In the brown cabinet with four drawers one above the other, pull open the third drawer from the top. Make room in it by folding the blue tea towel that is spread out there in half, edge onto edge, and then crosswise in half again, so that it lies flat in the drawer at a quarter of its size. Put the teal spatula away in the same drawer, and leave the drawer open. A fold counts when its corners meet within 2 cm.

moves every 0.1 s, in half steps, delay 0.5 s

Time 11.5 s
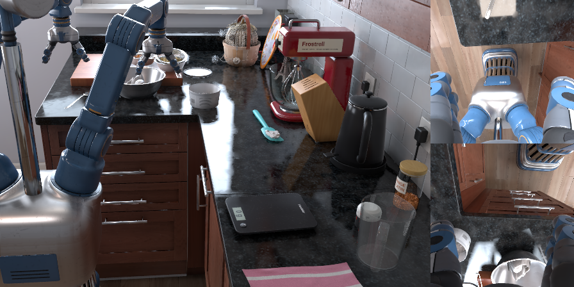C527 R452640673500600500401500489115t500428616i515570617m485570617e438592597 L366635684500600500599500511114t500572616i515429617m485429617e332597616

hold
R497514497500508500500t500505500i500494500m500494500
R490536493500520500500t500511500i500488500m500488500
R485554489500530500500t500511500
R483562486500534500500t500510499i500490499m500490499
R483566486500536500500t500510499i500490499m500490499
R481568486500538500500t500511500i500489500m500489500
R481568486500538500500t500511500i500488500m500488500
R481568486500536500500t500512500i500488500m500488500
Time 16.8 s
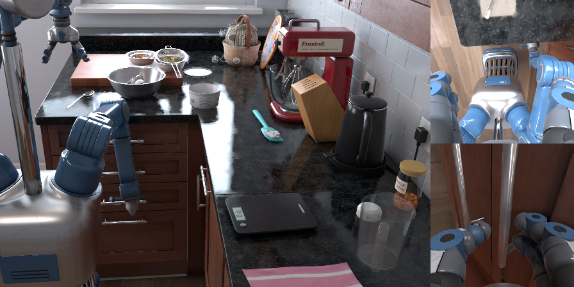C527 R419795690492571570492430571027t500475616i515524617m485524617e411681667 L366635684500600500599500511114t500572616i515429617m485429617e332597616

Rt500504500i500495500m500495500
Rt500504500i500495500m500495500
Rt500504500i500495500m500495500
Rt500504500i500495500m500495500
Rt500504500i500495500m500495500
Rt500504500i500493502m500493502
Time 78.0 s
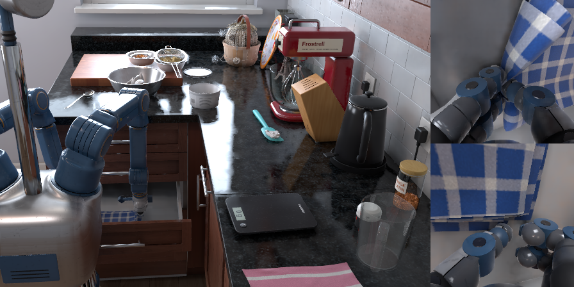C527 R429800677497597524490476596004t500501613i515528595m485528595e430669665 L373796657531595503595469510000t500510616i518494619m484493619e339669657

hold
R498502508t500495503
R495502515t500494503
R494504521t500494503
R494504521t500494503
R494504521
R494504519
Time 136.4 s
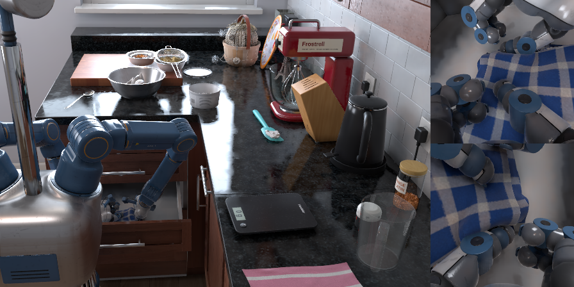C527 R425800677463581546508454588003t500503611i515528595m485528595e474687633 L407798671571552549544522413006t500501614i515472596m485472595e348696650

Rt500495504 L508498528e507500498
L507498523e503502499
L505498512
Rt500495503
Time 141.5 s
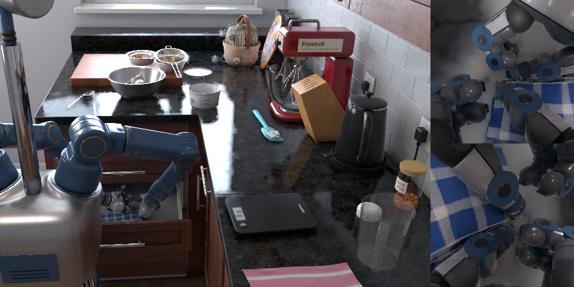C527 R429801682457577547513454588000t500505610i515528595m485528595e479695621 L418797685575553540536517408007t500502615i515472596m485472595e350698648

L500500500
hold
L504500501
L517502507e517506493
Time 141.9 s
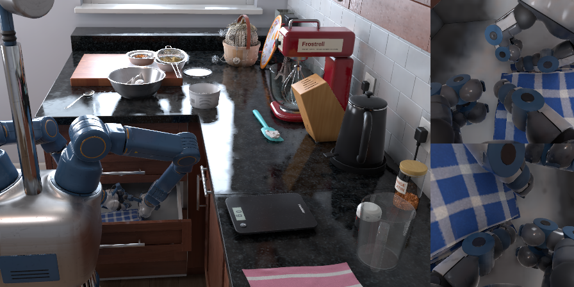C527 R429801682457577547513454588001t500504610i515528595m485528595e479695621 L414795685575553540536517408006t500501614i515472596m485472595e346694651

L528506511t500501500
L531508509
L522508509
L515512505
L508516502
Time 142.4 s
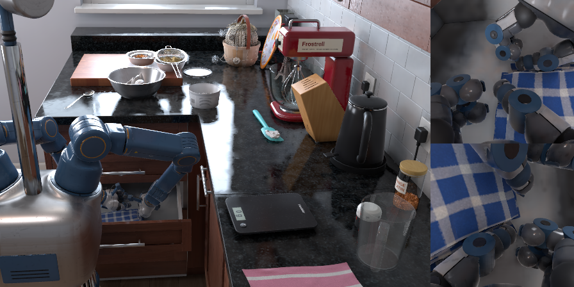C527 R429801682457577547513454588001t500505610i515528595m485528595e479695621 L414795685575553540536517408005t500500614i515472596m485472595e346694651

R500502500 L502518501
Rt500498501 L499514502
R499502502 L501508498
R500502506 L501504496
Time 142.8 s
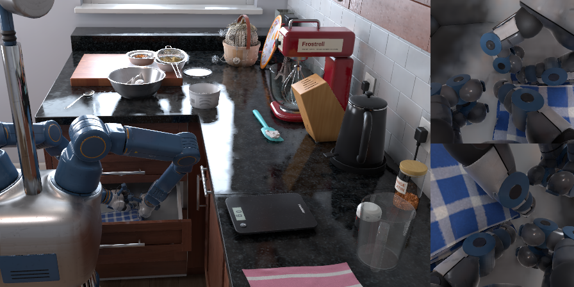C527 R429801682457577547513454588001t500505610i515528595m485528595e479695621 L419796687575553540536517408006t500501614i515472596m485472595e350698648

R500500506 L501504496t500500501
R500500506 L500502494
R500502506t500499501 L500502494
R498502506 L502502494
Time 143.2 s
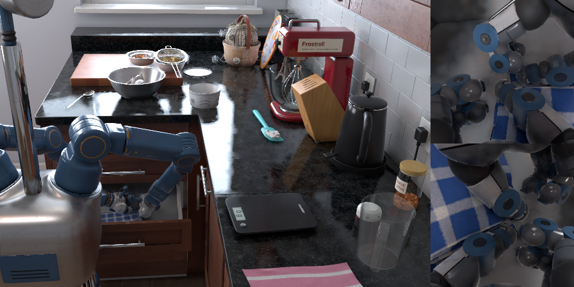C527 R429801682457577547513454588000t500505610i515528595m485528595e479696621 L421800688575553540536517408006t500501614i515472596m485472595e351702646

hold
Rt500500501 L499502496t500502501
hold
Lt500503502
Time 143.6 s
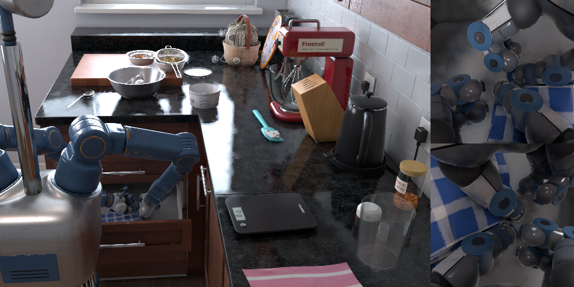C527 R429801683457577547513454588001t500504610i515528595m485528595e479696622 L421800687575553540537517408005t500500613i515472596m485472595e351702646

Rt500497501
Rt500496502 Lt500504502
Rt500495503 Lt500504502
Rt500496503
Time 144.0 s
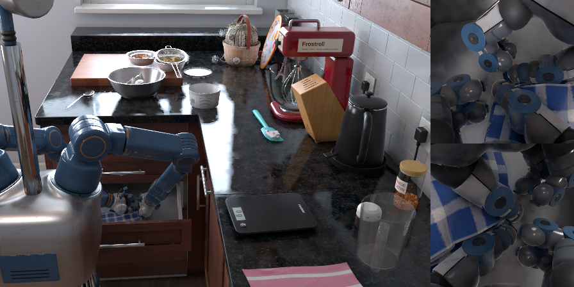C527 R429801684457577547513454588000t500505610i515528595m485528595e478696622 L421800687575553540536517408004t500499613i515472596m485472595e351702646

hold
Rt500497502 Lt500503502
hold
L499498497
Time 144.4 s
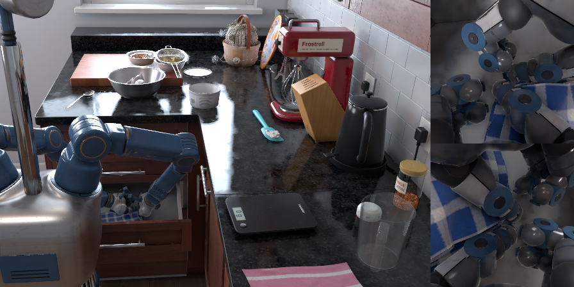C527 R429801684457577547513454588000t500505610i515528595m485528595e478696622 L421800687575553540536517409005t500499613i515472596m485472595e351702646

L496490499
R500500500t500498502 L488486498t500503502
R502498501 L480484496t500502501
R502498501 L474482496t500499500
R500496500t500499501 L472482496t500498499
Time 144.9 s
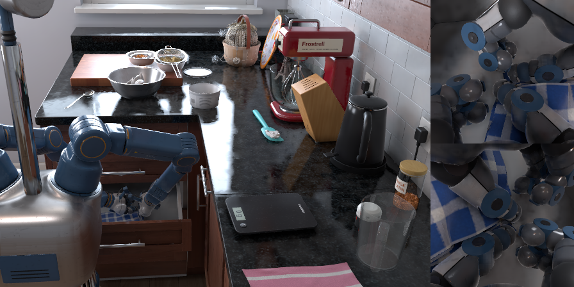C527 R429801684457577547513454588001t500504610i515528595m485528595e478696622 L421800687575553540536517408006t500500614i515472596m485472595e351702646

R500490500499498496500 L480488498
R506486500499498489500 L492494500
R515484498499500489500t500498502e485448550
R522484496500500492500t500497502e494462525
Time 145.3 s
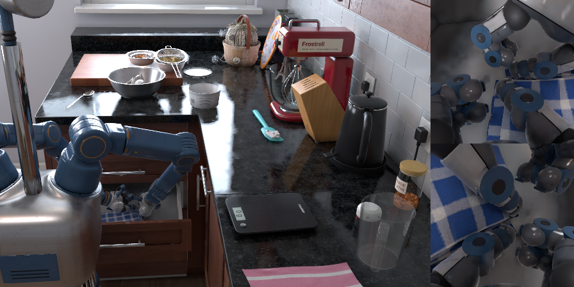C527 R429801684457577547513454588001t500504611i515528595m485528595e478696622 L418797686575553540536517408008t500503616i515472596m485472595e349698648

R528486496t500497502
R526488496
R518492497t500498501
R507498498
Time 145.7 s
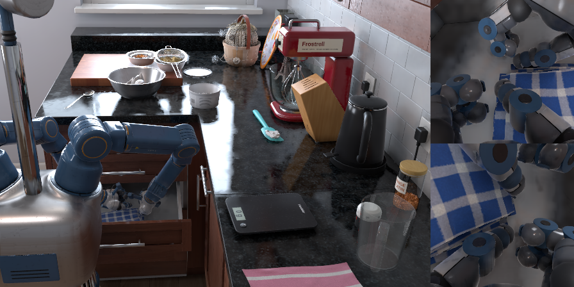C527 R430799684461580546510454588002t500503612i515528595m485528595e477690627 L414795686575553540536517408007t500502615i515472596m485472595e347694650

hold
hold
Rt500501500 L487486481498502508500
L472472462496504513500
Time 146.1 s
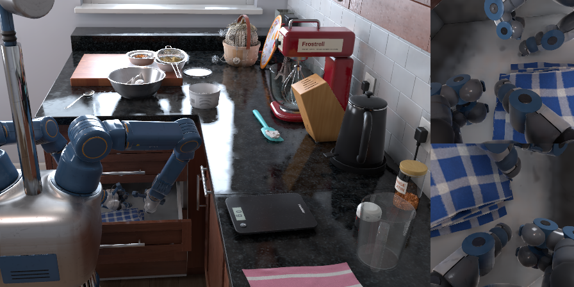C527 R436796683463581546509453588005t500500614i515528595m485528595e479685627 L414795686575553540536517408007t500502615i515472596m485472595e347694650

Rt500501500 L464462455495504517500e512420514
R497498497498500499500 L459458456494504519500
R489496482495498494500 L452452458494504521500
R480492464492496491500t500499500 L445450460493504523500
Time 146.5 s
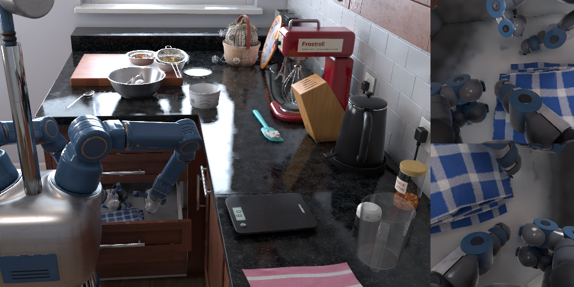C527 R436796683463581546509454588006t500499614i515528595m485528595e479685626 L414794685574554539536517408007t500502615i515472596m485472595e347694650

R478490457489496488500 L443446461492504525500
R480492456489496488500 L440444463492502525500
R480494462489496488500 L437444466492502525500
R478500470491498489500t500501500 L436440470490504524500e503406478
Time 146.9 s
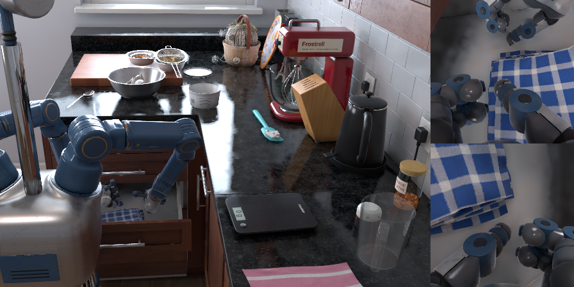C527 R435796682463581545508454589006t500500614i515528595m485528595e479685627 L405786676568565535531518407007t500502615i515472596m485472595e348678653

R481510488 L434436476488504526500e493404475
R486516506497498497500 L434434477488504526500
R488516519t500500501 L433434479488504526500
R489512524500500500500 L431434481485504527500
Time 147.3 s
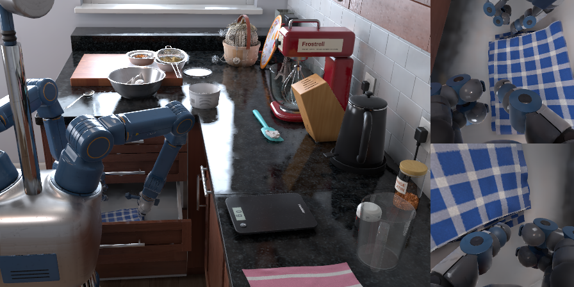C527 R431794673469587538502461592006t500499614i515528595m485528595e471674640 L392774668555578530526519405007t500502615i515472596m485472595e349658653

R494506525 L430432483485504527500
R496502526 L430432483486504525500
R498500527 L430434483486502525500
R498500527 L432434483485502527500
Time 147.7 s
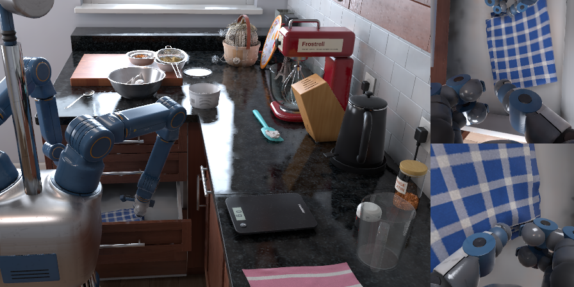C527 R427796672472590534499464593006t500500614i515528595m485528595e464673647 L378760663541589523520516403007t500502615i515472596m485472595e347637648

R500496521 L433434481484504526500
R505490516 L434436482486504525500
R511482505 L443448487490502520500
R518476495 L461460490491502516500
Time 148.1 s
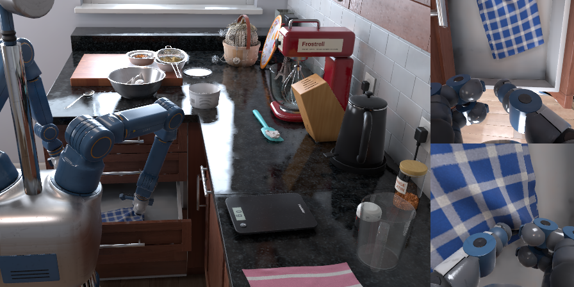C527 R425798677472590534499464593006t500500614i515528595m485528595e461675649 L363745659523596513515509402007t500502615i515472596m485472595e337620641

R528478485 L479478494
R537480482
R538484480
R535486481
